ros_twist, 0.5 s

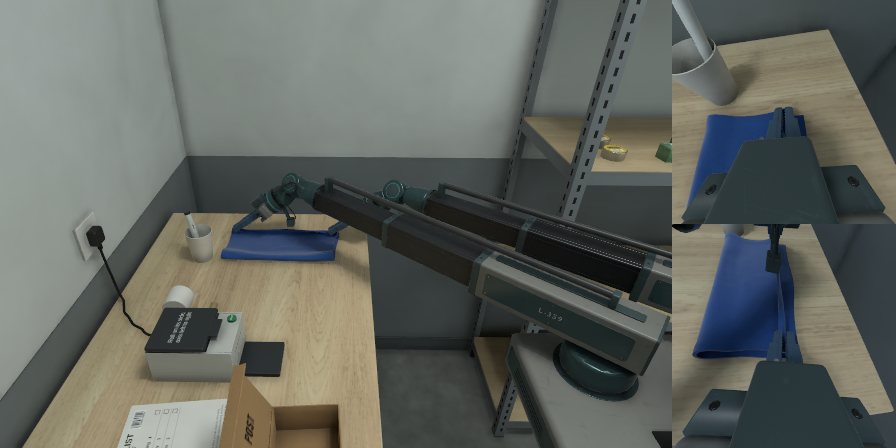R 601 694 32, 13 77 -62, 99 -16 0, 5. L 609 986 33, 2 79 -61, 100 -4 -1, 3. Camera -551 663 766, 85 1 -53, 2 -100 0

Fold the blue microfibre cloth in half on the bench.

right_twist: {linear: {x: 0.005, y: -0.005, z: -0.001}, angular: {x: -0.01, y: 0.00, z: -0.02}}
right_gripper: {position: 0.040}
left_twist: {linear: {x: 0.032, y: -0.002, z: 0.000}, angular: {x: 0.00, y: 0.00, z: 0.00}}
left_gripper: {position: 0.040}
